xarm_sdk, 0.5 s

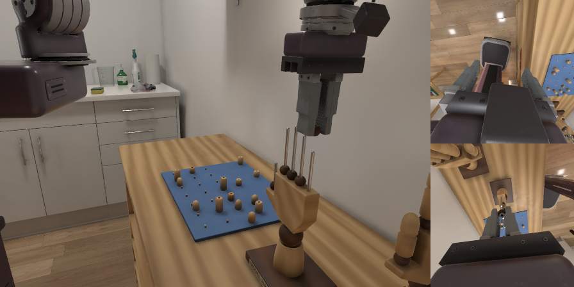R -171 -620 292, 1 2 -100, -24 97 1, 16. L 345 -48 276, 0 0 -100, 0 -100 0, 94. Base. Camera -555 -450 394, 95 -7 -31, -8 -100 0
right.set_servo_cartesian([-171.2, -620.1, 292.4, 179.3, 0.9, -166.0])
right.set_gripper_position(149)
left.set_servo_cartesian([345.4, -48.4, 276.4, 180.0, -0.1, 0.0])
left.set_gripper_position(850)
base.move(0.0, 0.0, 0.0)

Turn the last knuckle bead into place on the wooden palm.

right.set_servo_cartesian([-173.7, -621.0, 276.4, 179.5, 0.5, -166.1])
right.set_gripper_position(3)
left.set_servo_cartesian([346.0, -48.0, 276.1, 180.0, -0.1, 0.0])
base.move(-0.1, -0.1, 0.0)
